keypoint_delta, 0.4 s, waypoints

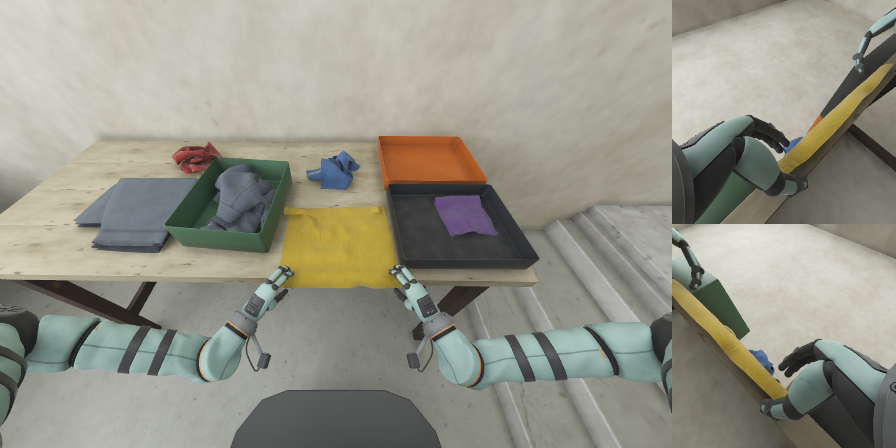R 147 518 245, -33 59 73, -25 -81 54, 43, tips 13 11 104, 18 67 105, 4 67 105. L -122 522 244, 41 59 70, -29 81 -51, 44, tips 13 -11 104, 18 -67 105, 4 -67 105. Base. Head 0 40. Camera 1320, 0 77 64, 100 0 0

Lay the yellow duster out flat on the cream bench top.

R498500509502503497500496501t500500500i500501500m500500500 L501501507499503498502496502t500500500i500499500m500500499
